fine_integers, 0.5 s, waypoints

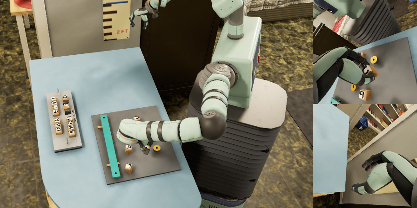R 541 -171 163, 0 1 -100, 100 0 0, 47, tips 12 10 104, 17 70 105, 4 69 105. L 279 471 89, 0 0 -100, 29 96 0, 21, tips 13 -23 104, 18 -57 105, 3 -57 106. Base. Camera 41 1379 1308, 16 -67 -72, -95 -31 8
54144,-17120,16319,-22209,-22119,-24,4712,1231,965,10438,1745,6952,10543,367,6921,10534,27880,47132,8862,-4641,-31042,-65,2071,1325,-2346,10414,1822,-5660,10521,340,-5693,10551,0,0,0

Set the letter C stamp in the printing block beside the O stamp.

54200,-17102,16318,-22208,-22118,-24,4695,1247,984,10436,1739,6878,10498,372,6886,10491,36724,44712,8969,4102,-31148,-5,607,1510,-4298,9761,1673,-4523,10132,399,-5065,10275,4,0,4
